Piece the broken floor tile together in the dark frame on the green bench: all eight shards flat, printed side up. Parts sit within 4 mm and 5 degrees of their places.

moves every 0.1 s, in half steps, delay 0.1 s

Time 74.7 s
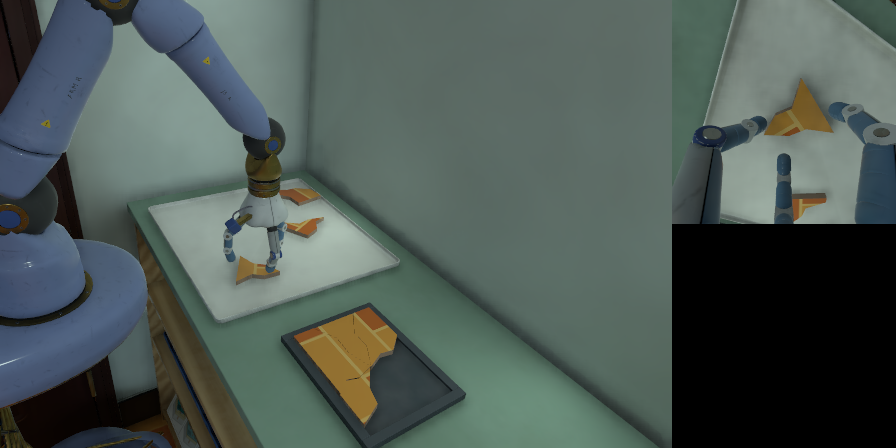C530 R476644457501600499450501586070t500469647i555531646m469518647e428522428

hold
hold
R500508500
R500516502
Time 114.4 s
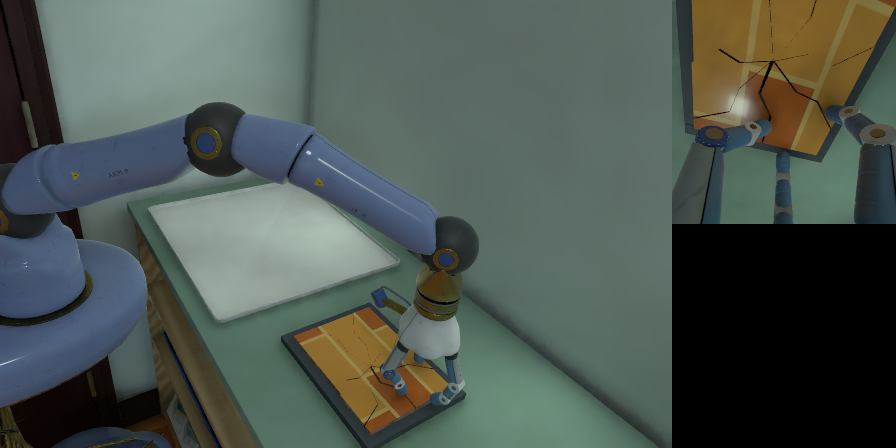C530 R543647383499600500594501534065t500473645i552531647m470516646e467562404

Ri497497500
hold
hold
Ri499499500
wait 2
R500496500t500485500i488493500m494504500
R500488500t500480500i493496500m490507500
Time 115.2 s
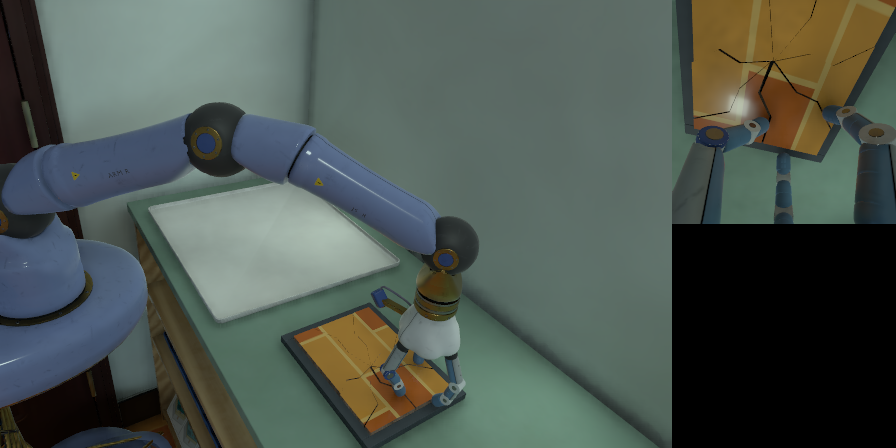C530 R543647383499600500594501534064t500472647i549528647m469517647e467562404

R500478500t500477500i500500499m485509500
R498472500t500482500i508505500m485509500
R494462496m490506499
R486454490i505503500
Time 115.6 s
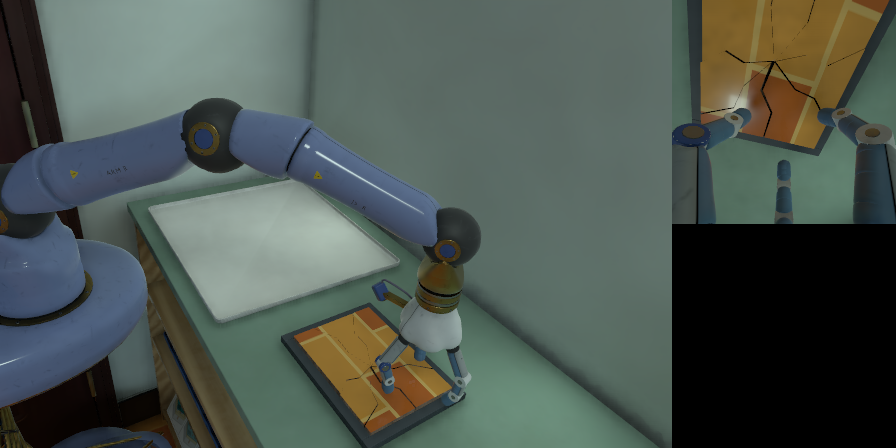C530 R543643383499600500594501534088t500448647i545526646m455526647e467561404

R472444481
R458438473e470444501
R445438465
R435444459
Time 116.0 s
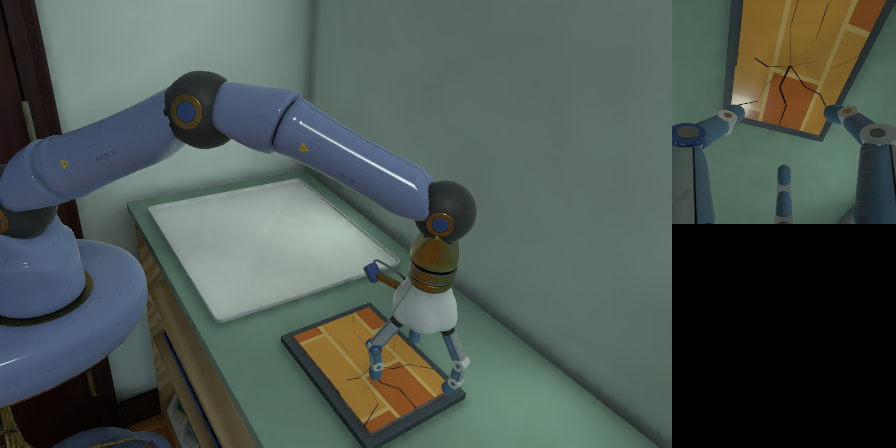C530 R537632379500600500594500534099t500442647i550529647m450529646e462551404

R429452455
R431460457
R443468463
R455476471
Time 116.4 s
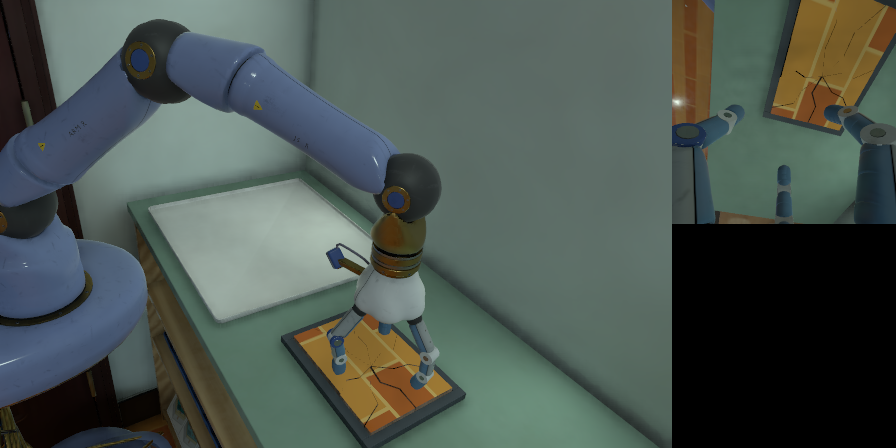C530 R523621370500600500594500534099t500442647i550529647m450529646e451537403

R468486479
R482494488
R492498494
hold
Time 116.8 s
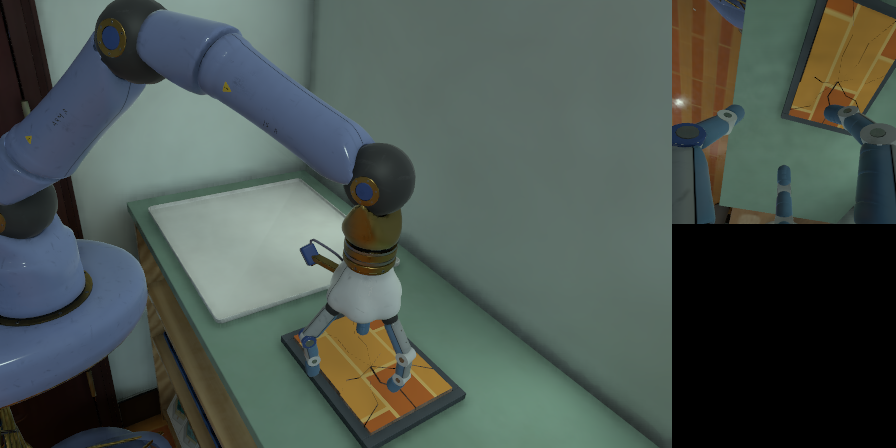C530 R516618366500600500594500534099t500442647i550529647m450529646e446533401

hold
hold
hold
hold
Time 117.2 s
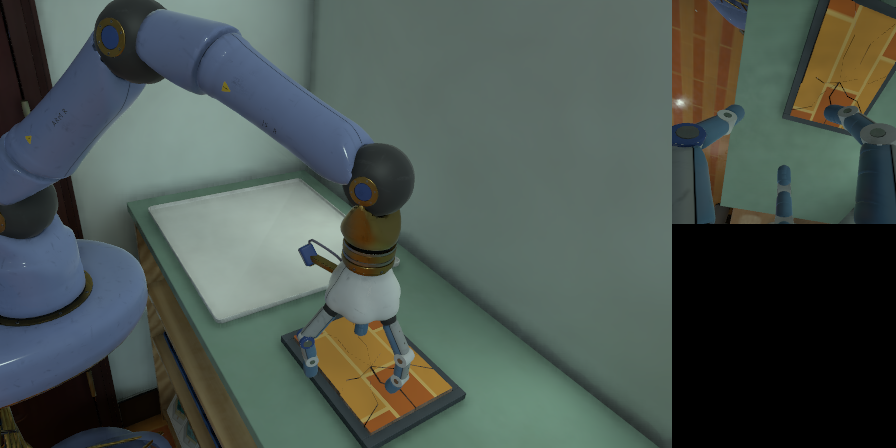C530 R515618365499600500594501534099t500442647i550529647m450529646e446533401

hold
hold
hold
hold
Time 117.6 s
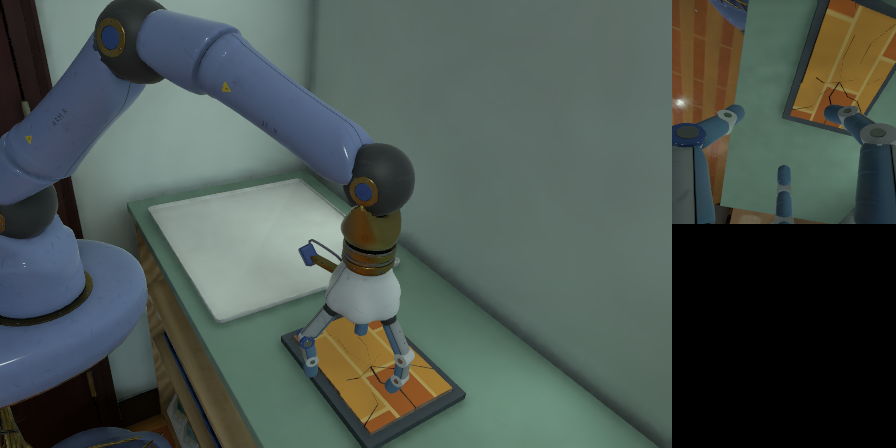C530 R515618366499600500594501534099t500442647i550529647m450529646e446533401

done
